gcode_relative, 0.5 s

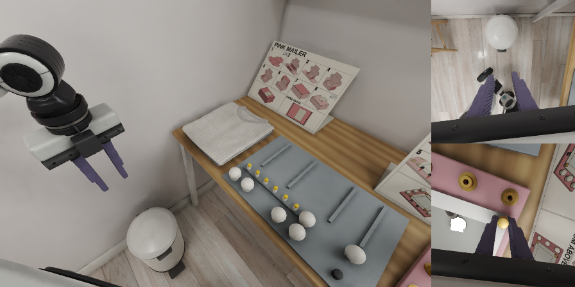R 389 -599 46, 0 0 -100, 83 -56 0, 23. L 319 303 224, 0 0 -100, 86 -51 0, 36. Base. Camera 147 19 585, 67 16 -73, 23 -97 0

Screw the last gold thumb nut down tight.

T1 G91 G1 X-0.2 Y-0.7 Z-0.2 A-0.1 B0.0 C-59.3 S0.0
